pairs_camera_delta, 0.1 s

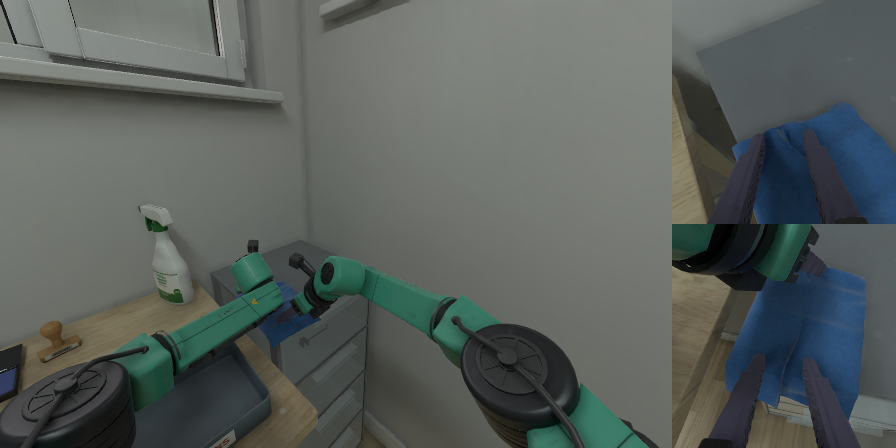R -116 219 618, -55 54 64, 60 -27 75, 36. L -227 184 717, -25 37 89, 95 -10 31, 36. Camera 1322, 0 -94 -34

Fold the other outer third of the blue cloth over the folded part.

R: position x=+4 y=-24 z=-3 rotation rx=+0.6 ry=-0.2 rz=+0.7 | L: position x=+6 y=-24 z=-4 rotation rx=+1.7 ry=+1.3 rz=+0.8
